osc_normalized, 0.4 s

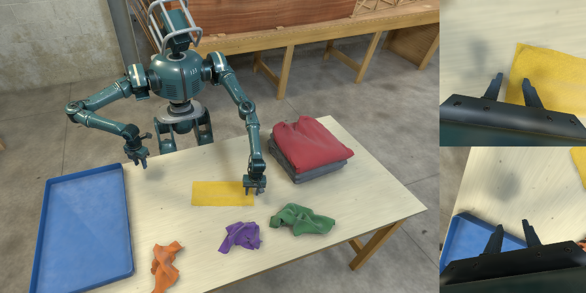R 372 -299 964, 1 1 -100, 72 69 1, 40. L 615 202 813, -1 -4 -100, -34 -94 4, 42. Base. Camera 1319 -226 1938, -67 24 -70, 34 94 0

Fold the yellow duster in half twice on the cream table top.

[0.000, 0.000, 0.000, 0.000, 0.000, 0.000, 0.28, -0.008, -0.023, -0.001, -0.001, 0.002, -0.007, 0.42, 0.000, 0.000, 0.000]
